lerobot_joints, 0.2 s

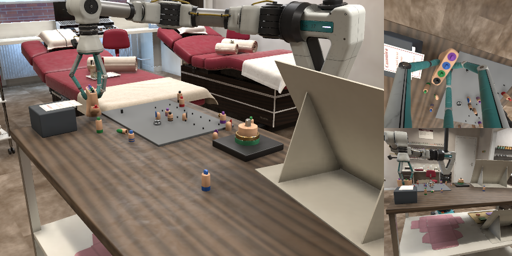R joints 101 61 -87 62 -92 98 18, 618 -488 941, 0 0 -100, -96 29 0, 25, tips 0 -30 198, 10 9 196, -10 9 196. Torso joints 278. Base. Camera 1196 757 1285, -59 -74 -33, -78 63 -2
{"j1.pos": 101.1, "j2.pos": 60.9, "j3.pos": -87.0, "j4.pos": 62.1, "j5.pos": -91.6, "j6.pos": 98.1, "j7.pos": 17.9, "grip.pos": 14, "thumb_x.pos": 0.0, "thumb_y.pos": -29.7, "thumb_z.pos": 198.3, "index_x.pos": 10.0, "index_y.pos": 8.7, "index_z.pos": 195.7, "middle_x.pos": -10.5, "middle_y.pos": 8.6, "middle_z.pos": 195.7, "t1.pos": 278.3, "forward.pos": 0.0, "left.pos": 0.0, "turn_left.pos": 0.0}

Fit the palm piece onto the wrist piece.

{"j1.pos": 104.3, "j2.pos": 59.9, "j3.pos": -86.3, "j4.pos": 60.8, "j5.pos": -92.1, "j6.pos": 101.9, "j7.pos": 17.5, "grip.pos": 6, "thumb_x.pos": 0.0, "thumb_y.pos": 0.8, "thumb_z.pos": 189.1, "index_x.pos": 6.8, "index_y.pos": -13.7, "index_z.pos": 189.7, "middle_x.pos": -8.0, "middle_y.pos": -12.8, "middle_z.pos": 190.6, "t1.pos": 278.4, "forward.pos": 0.0, "left.pos": 0.1, "turn_left.pos": 0.0}
